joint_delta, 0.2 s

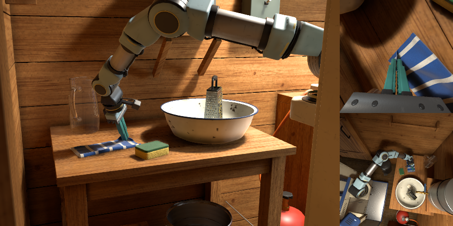R joints 26 70 -35 73 5 41 -3, 542 -689 824, -32 -39 -87, 55 67 -50, 3. Torso joints 713. Camera 812 500 1190, -34 -91 -23, -94 35 1

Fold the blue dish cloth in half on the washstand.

R501500500500500500500511
